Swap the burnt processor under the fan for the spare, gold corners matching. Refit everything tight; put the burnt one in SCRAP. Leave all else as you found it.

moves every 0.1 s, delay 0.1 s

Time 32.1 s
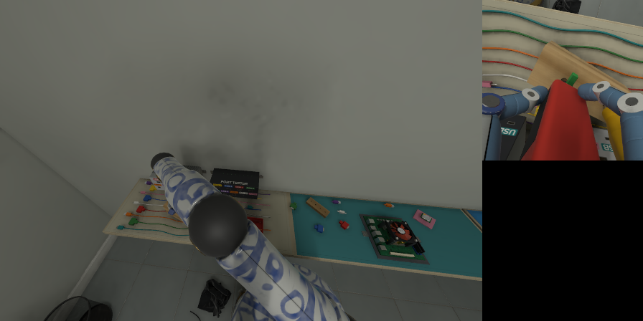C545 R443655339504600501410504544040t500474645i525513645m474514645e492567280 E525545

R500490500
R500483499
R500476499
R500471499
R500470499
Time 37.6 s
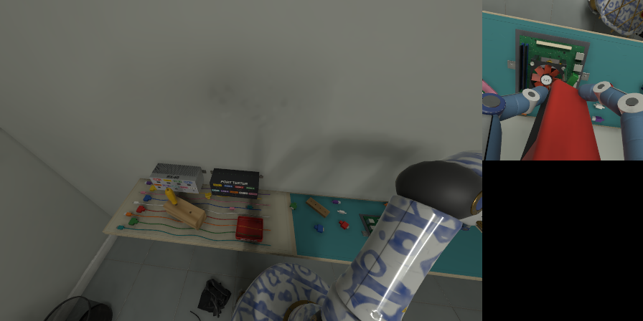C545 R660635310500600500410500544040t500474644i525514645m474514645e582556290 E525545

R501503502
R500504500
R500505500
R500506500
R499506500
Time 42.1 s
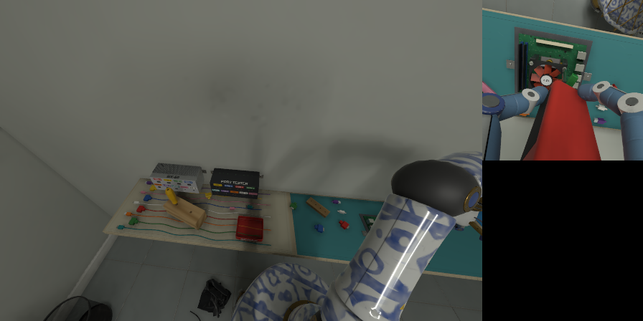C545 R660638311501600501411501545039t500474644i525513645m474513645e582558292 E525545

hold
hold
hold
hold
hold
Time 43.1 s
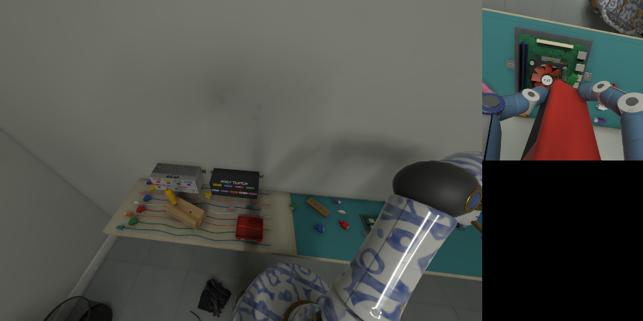C545 R660637311500600500410500545040t500474644i525513645m474514645e583558291 E525545

R507484499
R514484498
R526492497
R535500496
R535506496
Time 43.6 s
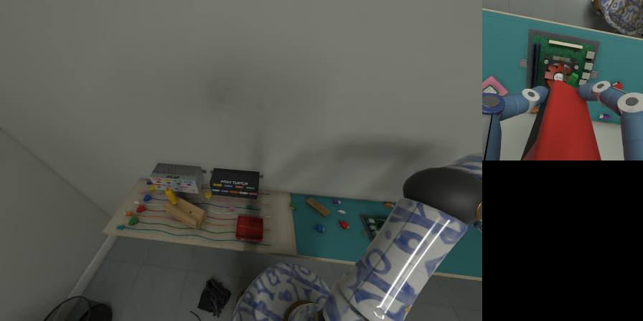C545 R671632310500600500410500544040t500474644i525513645m474513645e593564290 E525545

R527506497
R514503498
hold
R500499500
hold
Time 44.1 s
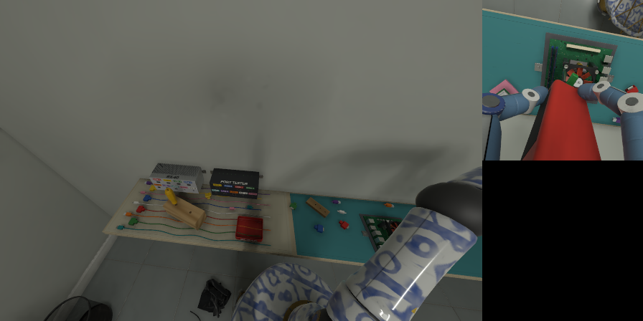C545 R679634309500600500410500544040t500474644i525513645m474513645e600569289 E525545

R500500500
R498503501
R497506501
R497506500
R499505500i464481476m535480477e498502505
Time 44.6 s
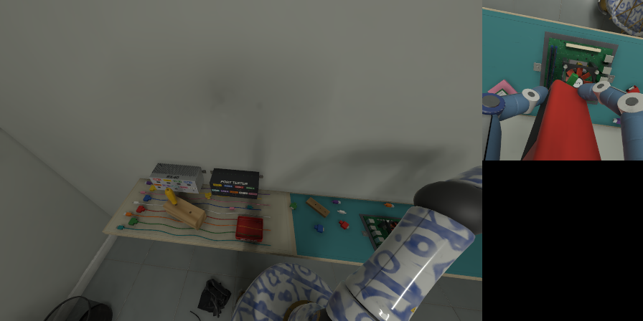C545 R678637309500600500410500544040t500474644i525513645m474513645e599569289 E525545

R500506500
R500508500
R499507499
R499509500
R499510501
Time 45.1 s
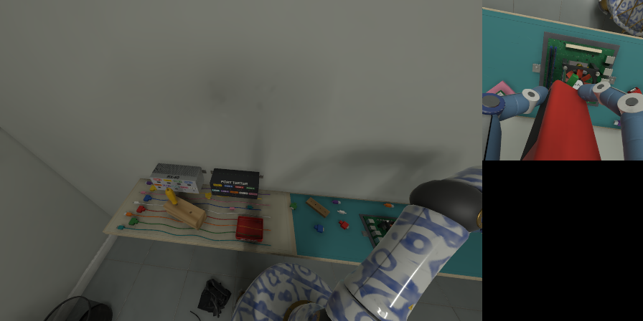C545 R678639310500600501410500544039t500474644i525514645m474513645e599570291 E525545

hold
hold
hold
R499510501
R496510501
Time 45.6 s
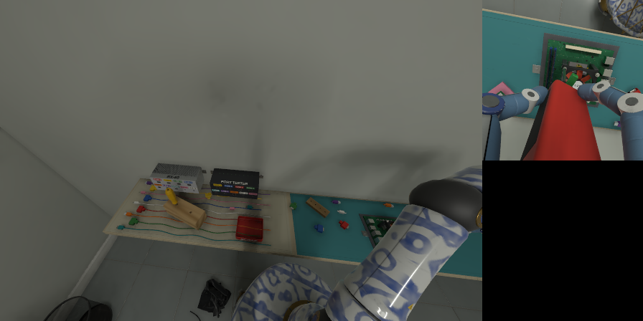C545 R678639309501600500410501544039t500474644i525513645m473512645e598569291 E525545

hold
hold
R500510501
hold
hold
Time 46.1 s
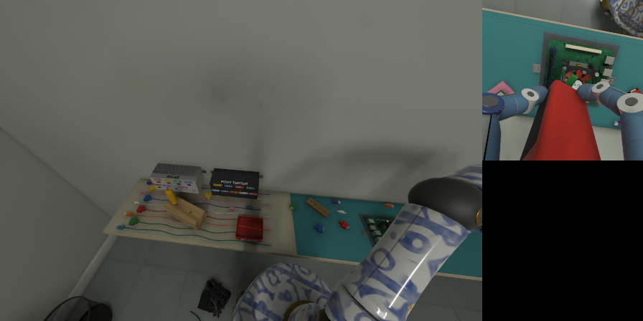C545 R677638309502600501410501544039t500474644i524513645m473512645e597568291 E525545

hold
R500510501
hold
hold
hold
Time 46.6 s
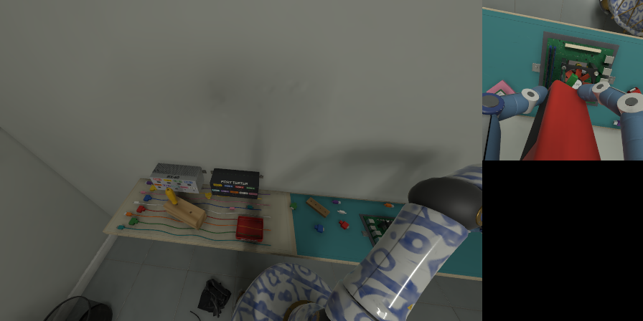C545 R677638309501600501410501544039t500474644i525513645m473512645e598568291 E525545

hold
hold
hold
hold
hold
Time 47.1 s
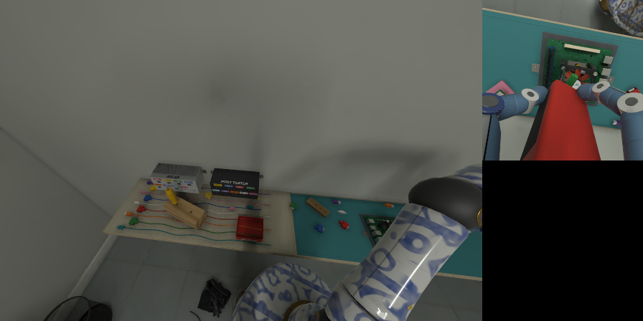C545 R677638309501600500410501544039t500473644i525512645m473512645e598568291 E525545

Ri465482477m536483478
hold
hold
hold
hold
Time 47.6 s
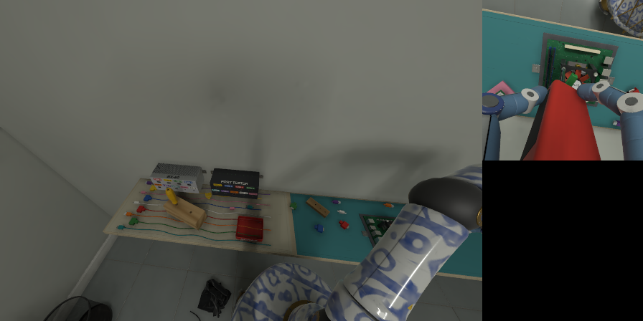C545 R677638309502600500410501544039t500473644i524512645m473512645e597568291 E525545

hold
hold
R503507501
R504502502
R502498501
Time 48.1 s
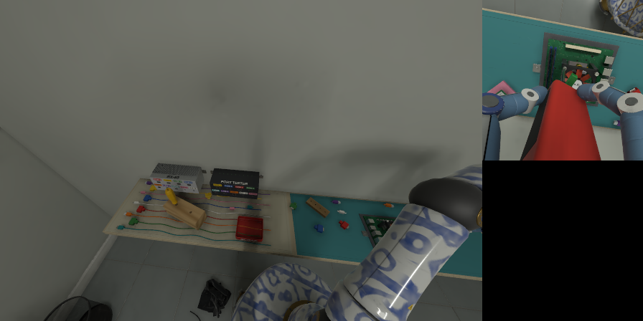C545 R678638309501600500410501544039t500474644i525513645m473512645e598569291 E525545

R501492501
R502486506
R502485513
R503492525
R504499535
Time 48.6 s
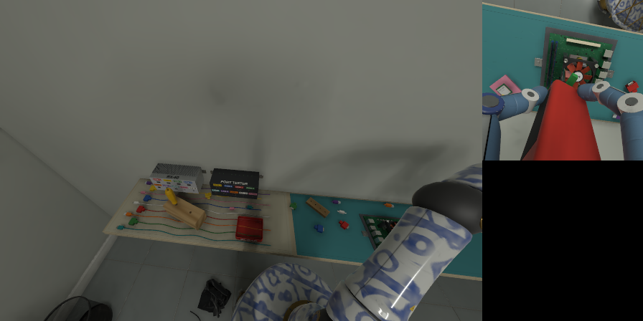C545 R678633314500600500410500544040t500474644i525513645m474513645e600570290 E525545

R504504534
R503506527
R502504514
hold
hold
